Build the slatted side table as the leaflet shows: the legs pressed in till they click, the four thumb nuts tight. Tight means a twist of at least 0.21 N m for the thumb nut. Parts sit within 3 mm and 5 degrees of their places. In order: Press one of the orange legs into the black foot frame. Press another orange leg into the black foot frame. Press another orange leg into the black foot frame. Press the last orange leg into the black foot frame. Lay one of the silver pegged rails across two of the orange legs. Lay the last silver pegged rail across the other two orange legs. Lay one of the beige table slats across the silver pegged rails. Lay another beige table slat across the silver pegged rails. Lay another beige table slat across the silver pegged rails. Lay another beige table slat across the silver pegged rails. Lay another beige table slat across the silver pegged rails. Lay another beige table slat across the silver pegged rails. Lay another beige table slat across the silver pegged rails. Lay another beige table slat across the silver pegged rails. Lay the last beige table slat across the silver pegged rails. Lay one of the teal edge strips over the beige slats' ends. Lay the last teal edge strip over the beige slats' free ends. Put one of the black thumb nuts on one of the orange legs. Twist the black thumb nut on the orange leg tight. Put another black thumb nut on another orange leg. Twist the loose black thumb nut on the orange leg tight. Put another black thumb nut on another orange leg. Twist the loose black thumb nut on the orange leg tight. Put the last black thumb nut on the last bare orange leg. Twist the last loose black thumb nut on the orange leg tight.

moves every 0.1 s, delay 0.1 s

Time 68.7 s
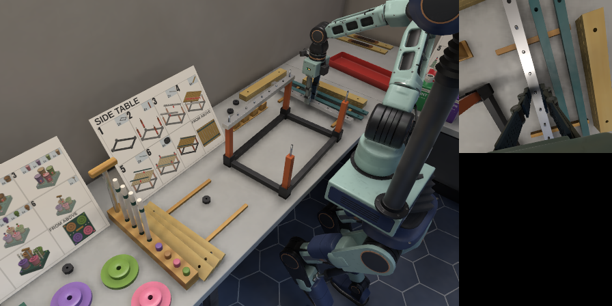C543 R583709567500600500571500571023e644603513

R500451500e499482482
R500448500500500500500e498482482
R500449498e498484483
R500449495e497484482
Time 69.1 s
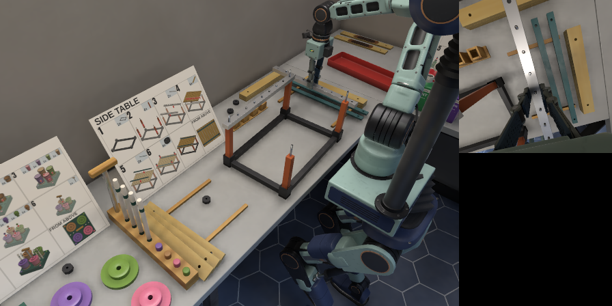C543 R583691567500600500571500571023e644597507

R499449490e496483480
R497452484e495483478
R496461476e496483475
R496471469499501500500e498483471
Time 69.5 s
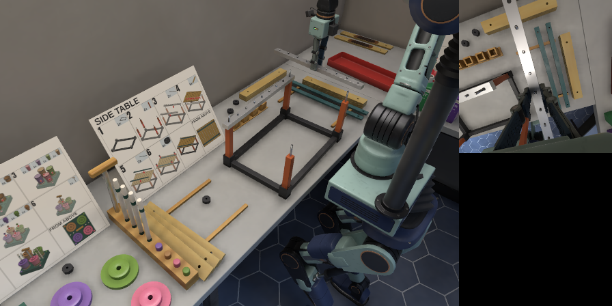C543 R582669562500600500570500571023e643589498

R495481460499506500500e498481464
R494489453499512500500e496481459
R493494449499518500500e495482455
R493497448499523500500e497486457
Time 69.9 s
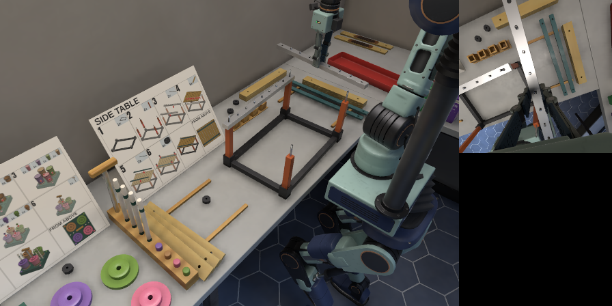C543 R580659546499600501577500564023e641581482

R494498448499527500500e504492464
R494498448498528500500e511498471
R494499448498529500500e515503478
R493499447498531500500e523508488
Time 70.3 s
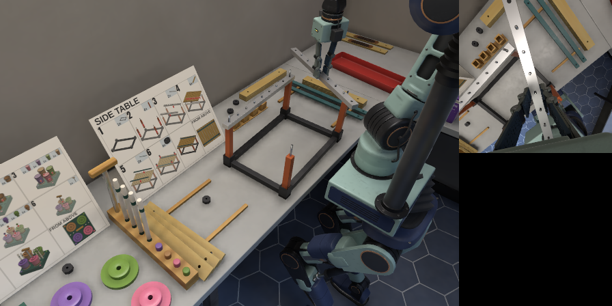C543 R577658523499600501595500531023e643577465

R493499448499532500500e527512499
R493499449499533501500e526513505
R494500451499532501500e522512508
R494500455499529501500e519514520
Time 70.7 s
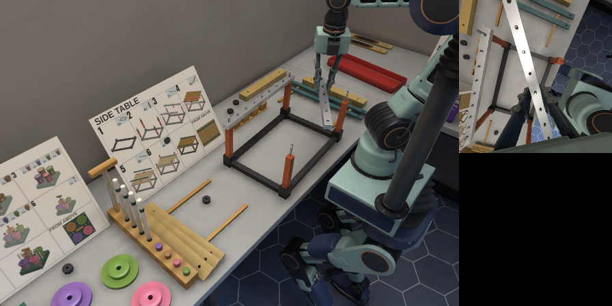C543 R574658500500600501599500483023e654582462

R495501459499526501500e517519540
R495502465498522501500e511522554
R496504473498517501500e503519550
R497505483499511500500e498512534
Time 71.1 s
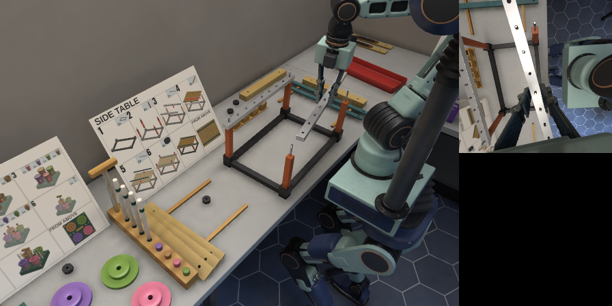C543 R572658482499600501584501446023e660589476

R498504490499507501500e498506518
R499504495e499502507
Re500501502
R499501500
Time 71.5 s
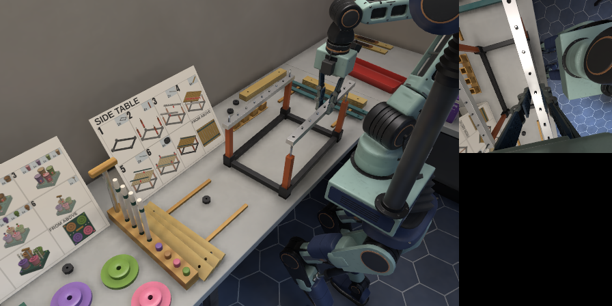C543 R571661477499600500578501437023e660592485

hold
hold
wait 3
R501500500
R501502500500500499500
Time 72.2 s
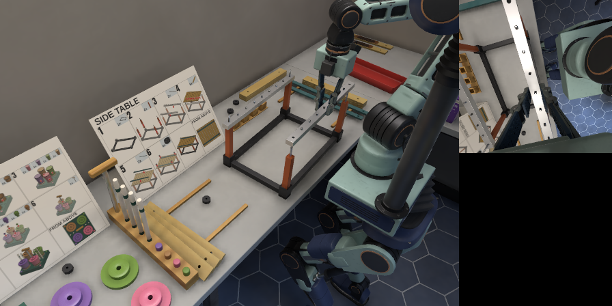C543 R571661477499600500578501437023e660592485

R500503500
R499504500500500499500
R500504500
R500504500
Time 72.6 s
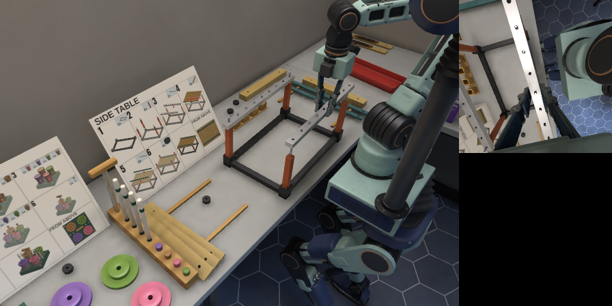C543 R571662477500600499578500437023e659591485

R500504500
R500504500
R500504500500500499500
R501504500
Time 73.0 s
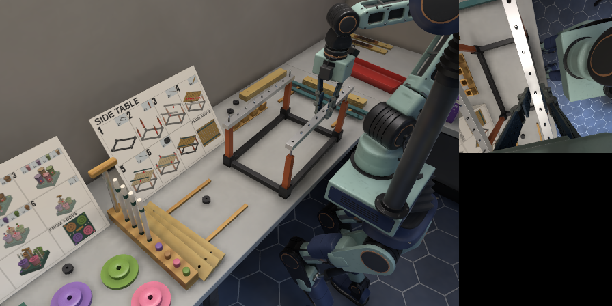C543 R571664477500600500578500437023e659591485

R501503500501500500500
R500503500501500500500
R500504500
R501504500
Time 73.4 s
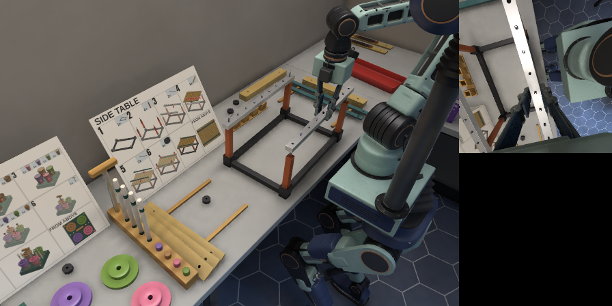C543 R571666477501600500578500437023e658591485

hold
R501502499
R501503500500500500500
R500500500
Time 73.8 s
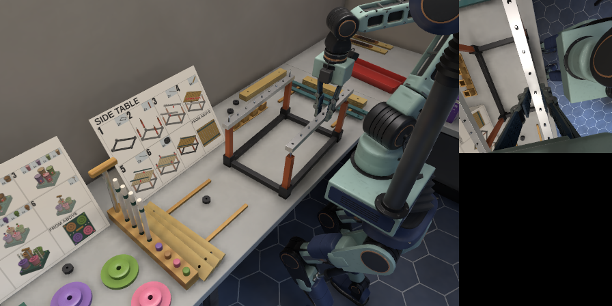C543 R571666477500600500578500437023e659591485

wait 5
R501499500
hold
R500498500499500500500
hold
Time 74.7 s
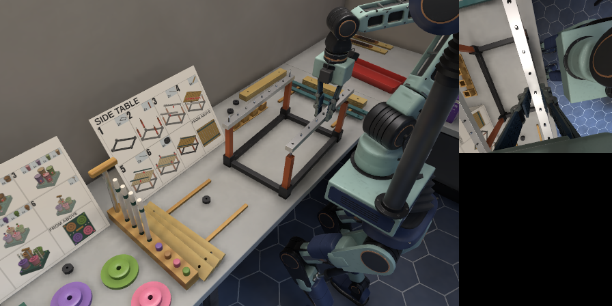C543 R571666477500600500577500437023e659591485

R500499499
hold
hold
R500501500
R500503500
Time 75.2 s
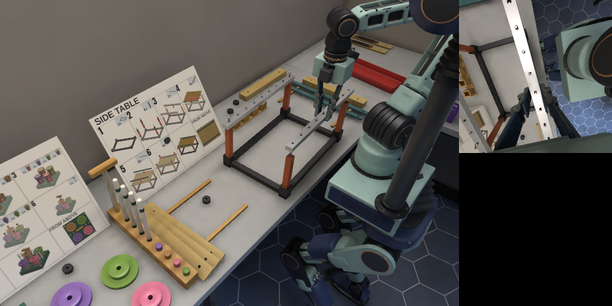C543 R571666476500600499577499437023e659591485

R500504499
R500500500500500500500
hold
hold
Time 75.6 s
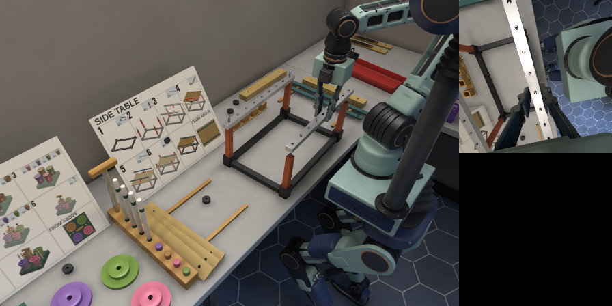C543 R571666476500600499577499437023e659591485

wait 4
R500499500
R500498500
hold
R499499500
hold
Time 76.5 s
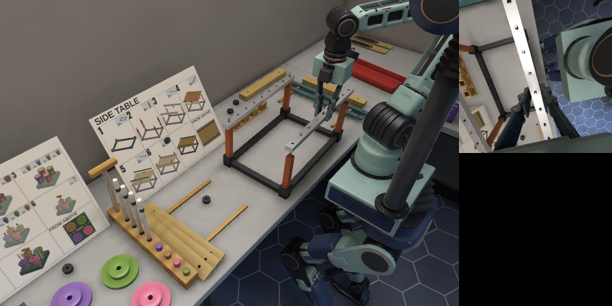C543 R571666476500600499577499437023e659591485

R499499500
R500500500
R500503500
R500504500
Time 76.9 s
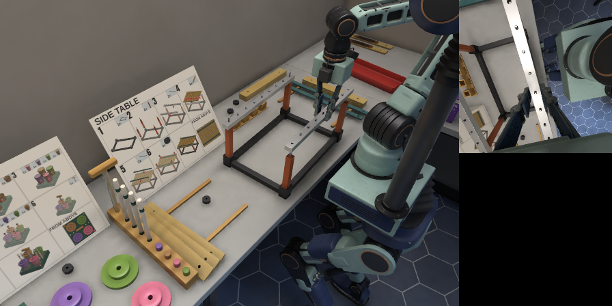C543 R571666476500600499577499437023e658591485

R500503500
R500502500
hold
hold
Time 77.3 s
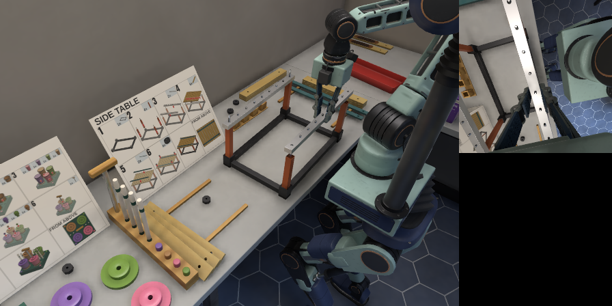C543 R571668476500600499577499437023e658591485

R500503500
R500507500
R500509500
R500510500
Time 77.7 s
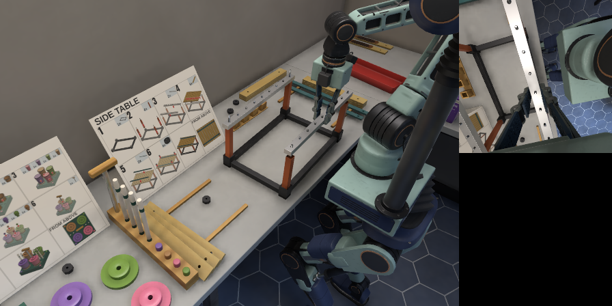C543 R571670476501600499577499437023e658590485

R500509500
R500508500
R500506500
R500504500
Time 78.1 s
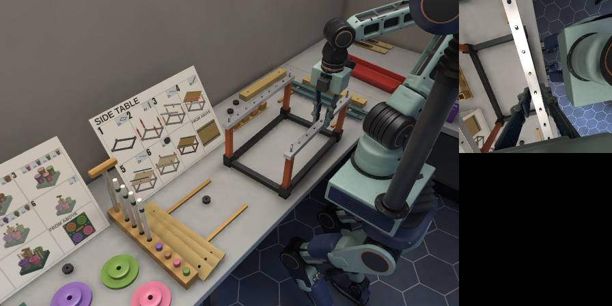C543 R571674476501600499577499437023e657590485

hold
hold
hold
R500500500
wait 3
R500500500500500500515
hold
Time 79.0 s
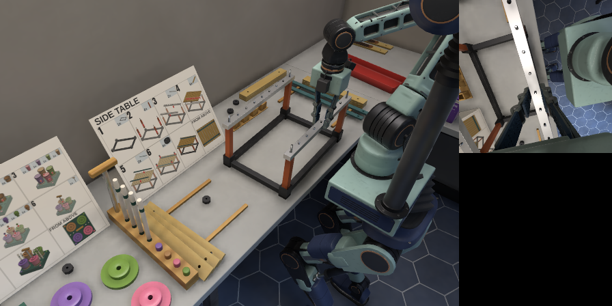C543 R571674476500600500577499437023e657590485

hold
hold
R500497500500500500514
R500490500
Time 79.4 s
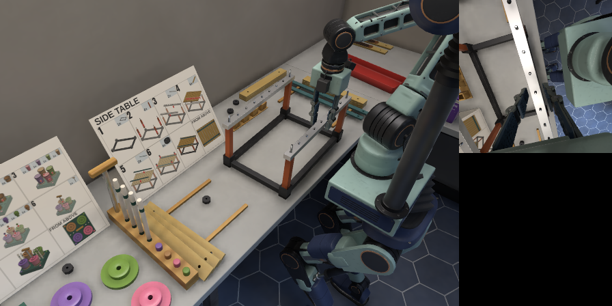C543 R571674476500600500577499437040e657590485

R501482502500499500500
R504478509500496500500
R508479520500492500500
R513485534500488500500
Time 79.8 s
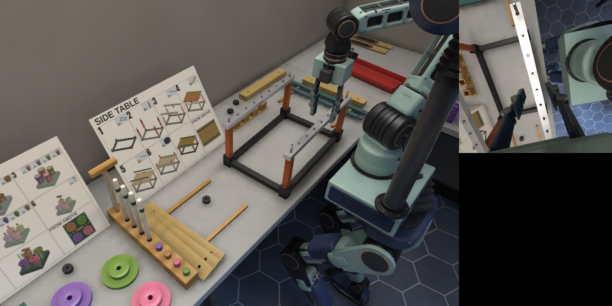C543 R573665481500600499581500442053e661593487

R516491543500484500500
R518496548500482499500
R519500549501481499500
R519501549501481500500
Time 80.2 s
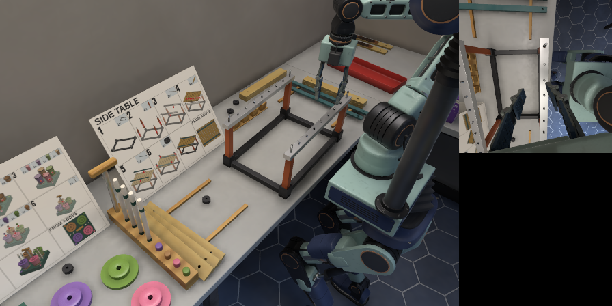C543 R579663498500600498592500461053e666601494

R518501548501482500500e510522514
R518501548501481499500e506507500
R518500549502481499500e504498493
R519500548502481499500e502495493
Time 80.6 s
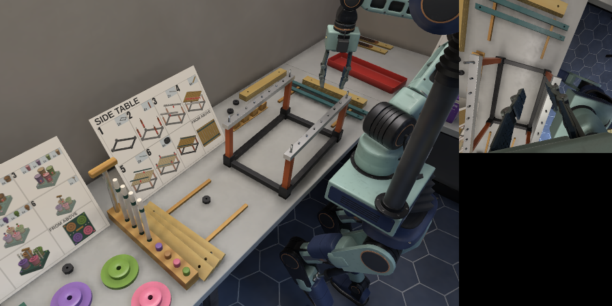C543 R587663519500600498599500489053e671610499

R519501549501481500500e501501500
R519501550501481500500e498501502
R519501550502481500500e496502507
R518502549502481500500e494499507
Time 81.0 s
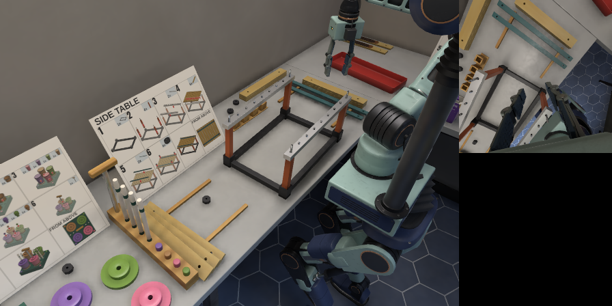C543 R595664541499600498599501517053e671611499

R518504549501482500500e493503511
R518506550501481499500e492506514
R518509549502481499500e491505514
R518512548502482500500
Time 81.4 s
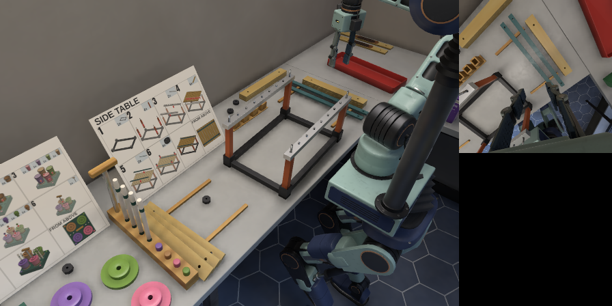C543 R603666562500600497590502544053e668613504

R518517546502483500500
R517524544502483500500
R514530539502485500500e495523521
R512537533501488499500e498526518
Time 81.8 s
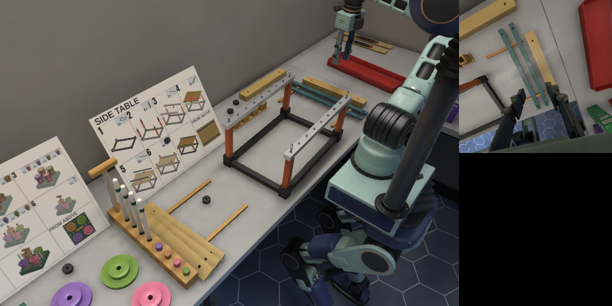C543 R611677583499600498574502567053e664622515

R509543524501491499500e501525513
R505548515502494500500e506526508
R501548508502497500500e508524504
R500541502
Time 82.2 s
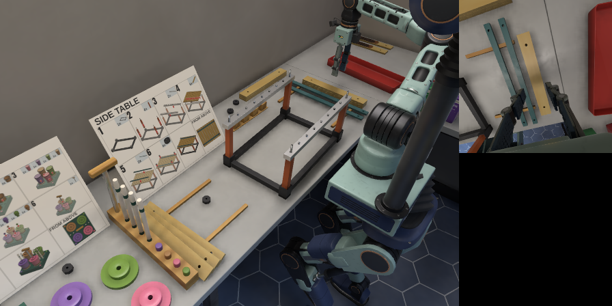C543 R614694590500600498568502573053e665631519

R499533500
R500522500
R500514500
R500509499
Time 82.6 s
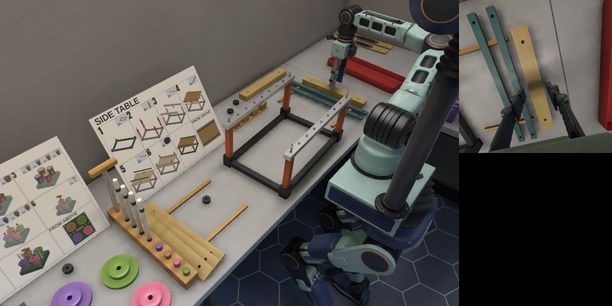C543 R614707590500600499568501574053e667637520

R500505500
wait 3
R500500500
hold
hold
R499504500
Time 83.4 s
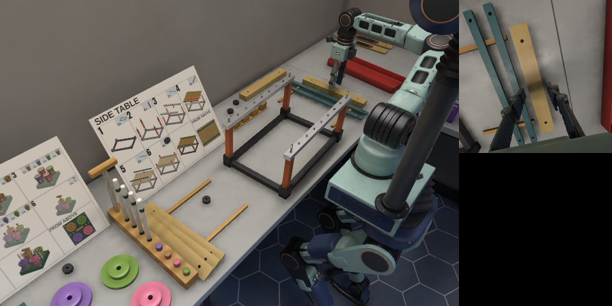C543 R614709590500600499568501574053e667638520

R499508501e501507501
R499509501e501509502
R499507501
R499505500
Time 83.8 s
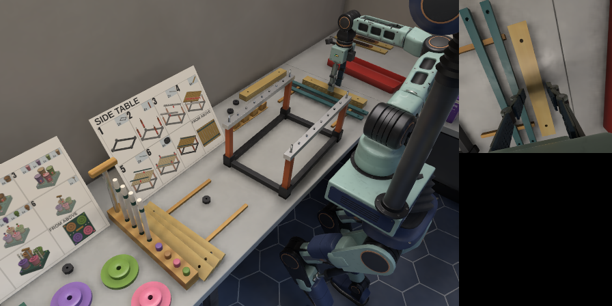C543 R614711590500600499568501574053e667640521

R500504500
R500501500501500500500
R500500500
hold
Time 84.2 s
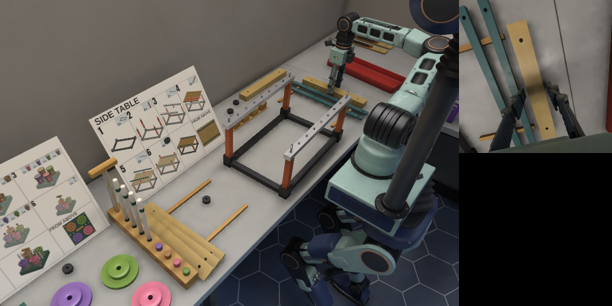C543 R613713590500600499568500574053e668641521

hold
R500500500500500500460
R500500500500500500460
R500500500500500500460
R500500500500500500460
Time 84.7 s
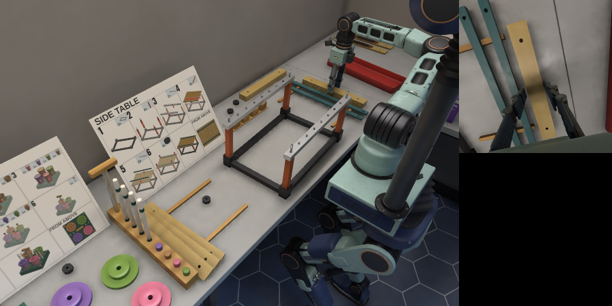C543 R614713590500600500568500574045e668641521

R500500500500500500490
R500500500500500500490
R500500500500500500490
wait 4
R500491500
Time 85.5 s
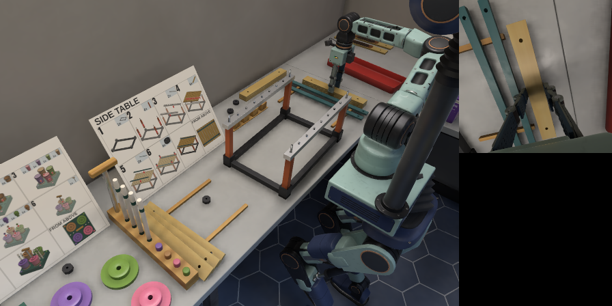C543 R614713590500600500568500574040e668641521

R500480499
R498467496
R495458493e496481496
R491453487e496479495
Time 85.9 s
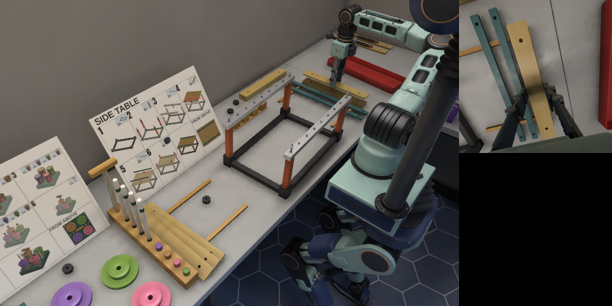C543 R613703589500600500568500574040e667636519

R487454481e496477493
R483456476499499500500e496475491
R480460472e495477491
R478464469e496479491
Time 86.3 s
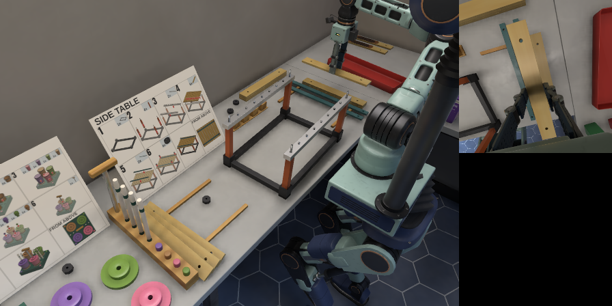C543 R607683581500600500567500574040e666626516

R476466466e496479490
R475470465e495480490
R474474464e494482491
R472477461499499500500e494483492
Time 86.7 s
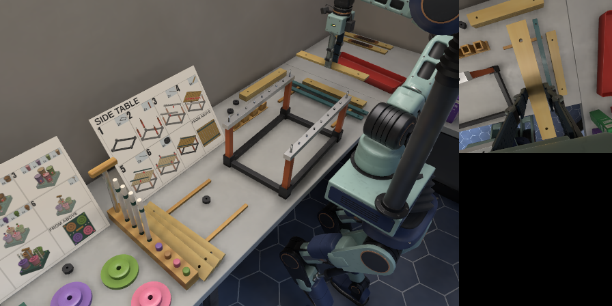C543 R596669566500600500567500574040e664617511

R471481459e493484493
R470484459e492484493
R469487458499499501500e491485494
R469490459e490486495
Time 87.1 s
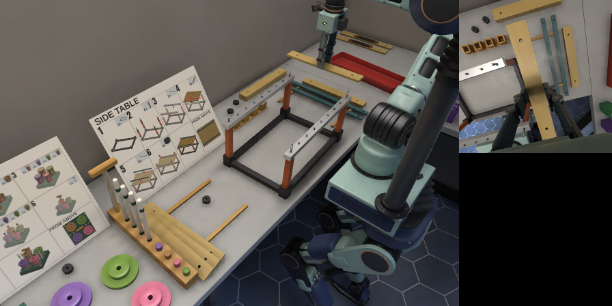C543 R584661548500600500566499575040e661609508

R468493457e487486496
R469496457e486487497
R469497458e484487498
R469498458499499501500e482486499
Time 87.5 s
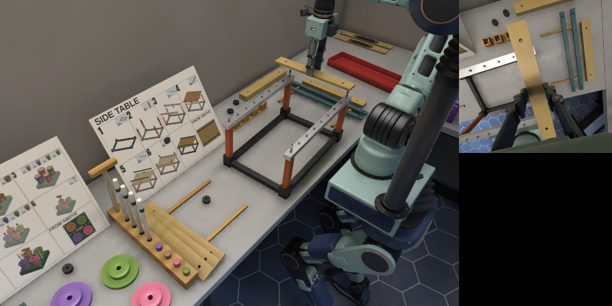C543 R570658529500600500566500575040e655602505

R468500457e479485498
R468500457e477485497
R467500457e474485496
R468499457499499501500e473484495
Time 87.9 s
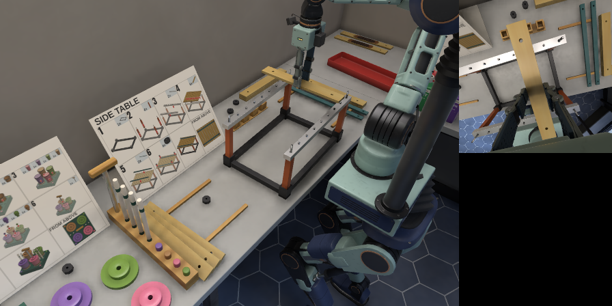C543 R557657510500600500565500576040e646595504

R468499457e471483494
R468499457e470484492
R469500458
R469499458499499501500
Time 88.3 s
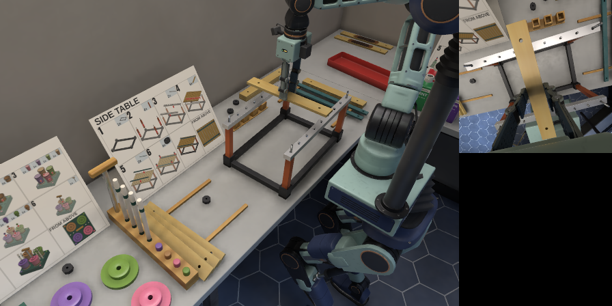C543 R543657491500600500565500576040e633588500

R468499458
R468500458
R468500458
R473500464500499501500
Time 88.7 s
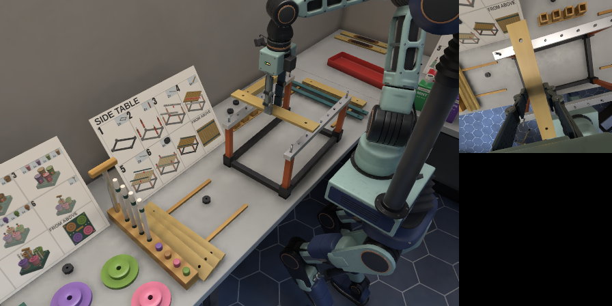C543 R530657472500600500564500577040e618580492

R477502471
R484504480
R490504488
R495504495
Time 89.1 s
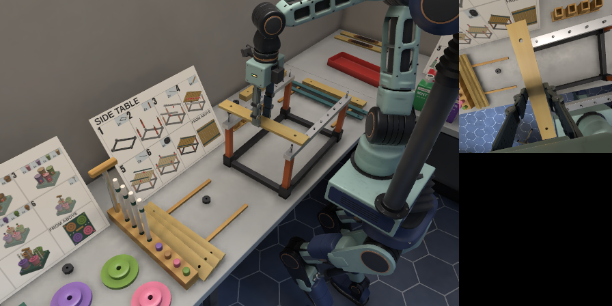C543 R521658461500600500563500577040e607576482

R498504498
R499503499
R500501500
hold
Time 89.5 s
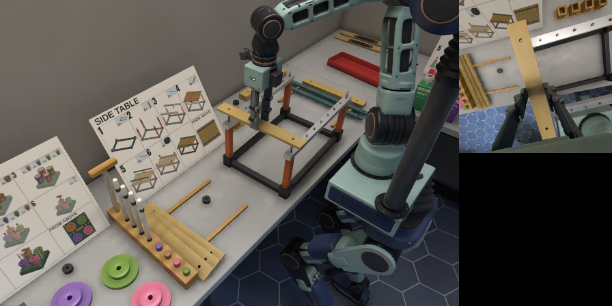C543 R520660460499600499563501577040e605576481

hold
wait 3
R500501500
R499503499
R499505499
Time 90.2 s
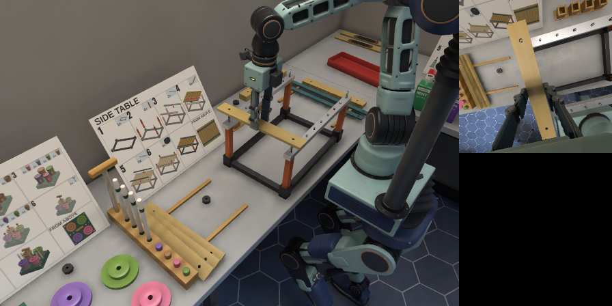C543 R520660460499600499563501577040e606576481

R500505499
R500505500e498501504
R500505500
R500505500
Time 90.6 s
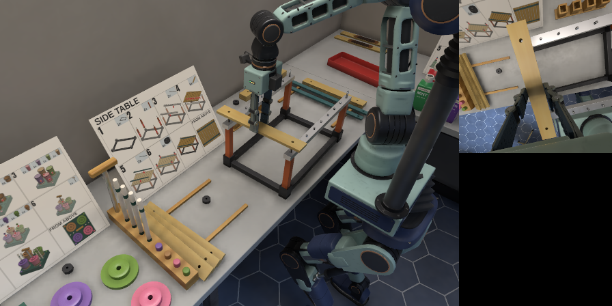C543 R520663459499600499563501577040e605576481

R500505500
R500505500
R500506500
R500505500
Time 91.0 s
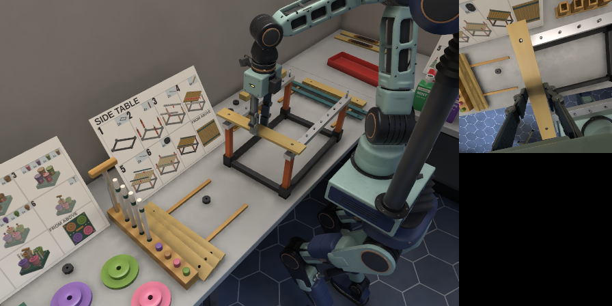C543 R520665459499600499563501577040e604576482

R500505500
R500504500
hold
hold
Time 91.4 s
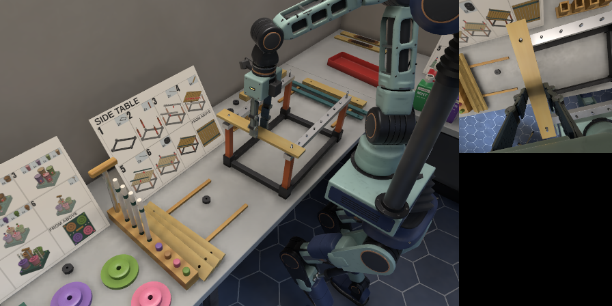C543 R520667459498600500563501577040e604576481

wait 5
R500499501500500500500
R500498501
hold
hold
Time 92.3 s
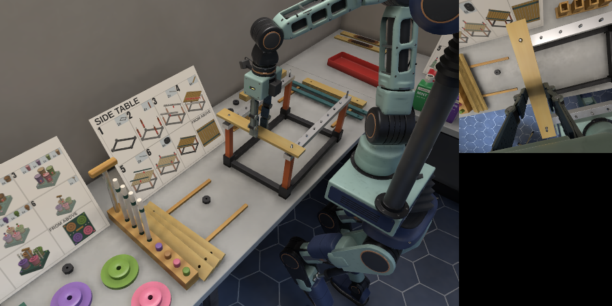C543 R520667460499600500563501577040e604576481

R500500500
hold
R501501500
R501502500499500499500
R500502500498500498500
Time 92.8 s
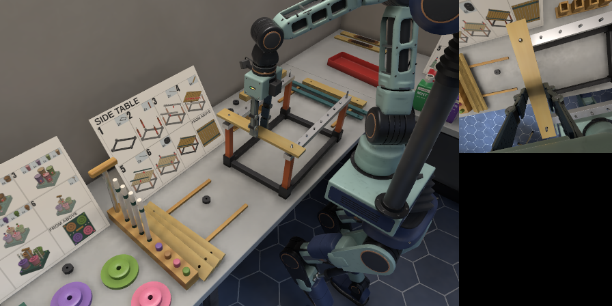C543 R520667460499600500563501577040e604576481

hold
hold
hold
hold
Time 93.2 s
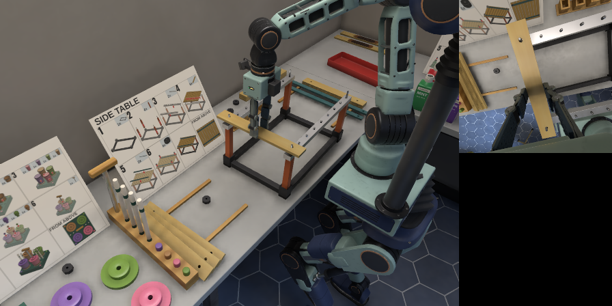C543 R520667460500600498563501577040e603576482

hold
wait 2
R500504500
R500507500
R500507500
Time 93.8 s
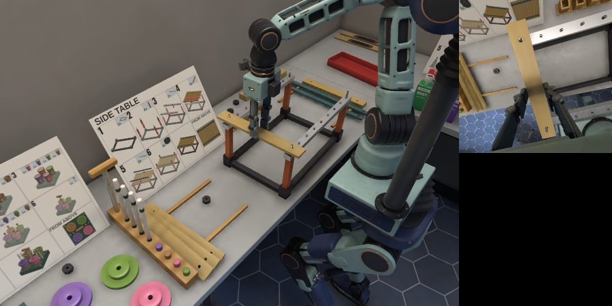C543 R520669460500600498563501577040e603576482

R500504500
R500502500
R500501500500500500500
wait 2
R500501500500500500514
